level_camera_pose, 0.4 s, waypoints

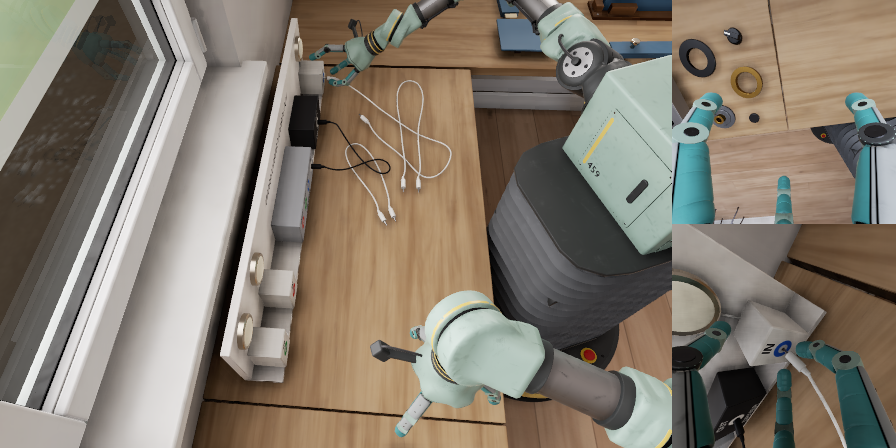R -53 910 1062, -76 64 7, 64 77 -6, 65, tips 0 -73 147, 21 12 147, -21 12 147. L 120 699 136, 0 100 0, -29 0 96, 142, tips 0 82 147, 71 -41 147, -71 -41 147. Base. Camera 1690, -4 86 51, 100 4 0
R487728516424564507564577494065t500500500i500500500m500500500 L530675284500600500471500596142t500500500i500500500m500500500 B500500500

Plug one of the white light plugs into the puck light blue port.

R490731515423563506563578495065
